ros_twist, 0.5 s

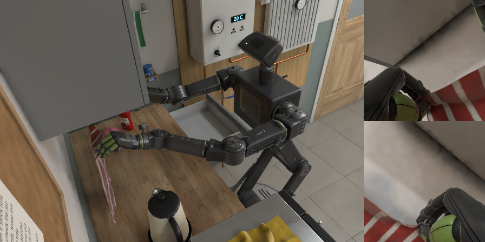R 808 -134 1289, 73 7 -68, 68 6 73, 0, tips 16 45 122, 22 57 125, 4 56 124, -13 52 122, -27 54 109. L 809 42 1284, 94 -2 -35, -35 2 -94, 0, tips 15 -49 121, 24 -53 126, 5 -53 124, -13 -47 122, -27 -50 109. Base. Camera 798 879 2002, -28 -73 -62, -90 43 -9

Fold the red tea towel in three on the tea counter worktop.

right_twist: {linear: {x: 0.000, y: 0.000, z: 0.000}, angular: {x: 0.00, y: 0.00, z: 0.00}}
right_gripper: {position: 0.000}
right_thumb: {thumb_x: 0.000, thumb_y: 0.000, thumb_z: 0.000}
right_index: {index_x: 0.000, index_y: 0.000, index_z: 0.000}
right_middle: {middle_x: 0.000, middle_y: 0.000, middle_z: 0.000}
right_ring: {ring_x: 0.000, ring_y: 0.000, ring_z: 0.000}
right_little: {little_x: 0.000, little_y: 0.000, little_z: 0.000}
left_twist: {linear: {x: 0.000, y: 0.000, z: 0.000}, angular: {x: 0.00, y: 0.00, z: 0.00}}
left_gripper: {position: 0.000}
left_thumb: {thumb_x: 0.000, thumb_y: 0.000, thumb_z: 0.000}
left_index: {index_x: 0.000, index_y: 0.000, index_z: 0.000}
left_middle: {middle_x: 0.000, middle_y: 0.000, middle_z: 0.000}
left_ring: {ring_x: 0.000, ring_y: 0.000, ring_z: 0.000}
left_little: {little_x: 0.000, little_y: 0.000, little_z: 0.000}
cmd_vel: {linear: {x: 0.000, y: 0.000}, angular: {z: 0.000}}
